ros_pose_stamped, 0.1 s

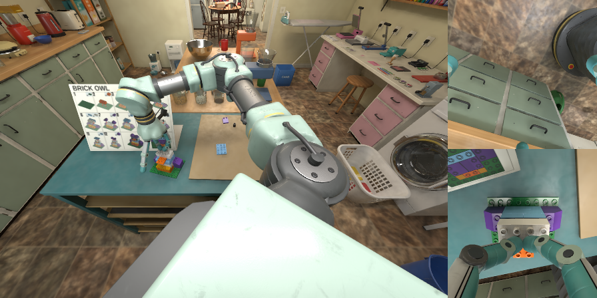R 501 -226 972, 0 0 -100, -99 16 0, 70, tips 0 -8 147, 8 4 147, -98 57 127. L 359 429 1095, 0 0 -100, 0 -100 0, 142, tips 0 82 147, 71 -41 147, -71 -41 147. Base. Head -54 50. Camera 71 -61 1435, 38 -52 -77, -81 -59 0
right_pose: {position: {x: 0.5006, y: -0.2256, z: 0.9718}, orientation: {x: 0.649, y: -0.760, z: 0.000, w: 0.001}}
right_gripper: {position: 0.0705}
right_thumb: {thumb_x: 0.0000, thumb_y: -0.0080, thumb_z: 0.1469}
right_index: {index_x: 0.0079, index_y: 0.0043, index_z: 0.1471}
right_middle: {middle_x: -0.0975, middle_y: 0.0567, middle_z: 0.1268}
left_pose: {position: {x: 0.3585, y: 0.4289, z: 1.0949}, orientation: {x: 1.000, y: 0.000, z: -0.001, w: 0.001}}
left_gripper: {position: 0.1421}
left_thumb: {thumb_x: 0.0000, thumb_y: 0.0820, thumb_z: 0.1466}
left_index: {index_x: 0.0711, index_y: -0.0411, index_z: 0.1465}
left_middle: {middle_x: -0.0711, middle_y: -0.0410, middle_z: 0.1465}
base: {forward: 0.0000, left: 0.0000, turn_left: 0.000}
head: {pan: -0.941, tilt: 0.873}

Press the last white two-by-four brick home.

right_pose: {position: {x: 0.4999, y: -0.2274, z: 0.9656}, orientation: {x: 0.649, y: -0.760, z: 0.000, w: 0.001}}
right_gripper: {position: 0.0696}
right_thumb: {thumb_x: 0.0000, thumb_y: -0.0077, thumb_z: 0.1468}
right_index: {index_x: 0.0070, index_y: 0.0037, index_z: 0.1468}
right_middle: {middle_x: -0.0968, middle_y: 0.0565, middle_z: 0.1275}
left_pose: {position: {x: 0.3585, y: 0.4287, z: 1.0949}, orientation: {x: 1.000, y: 0.000, z: -0.001, w: 0.001}}
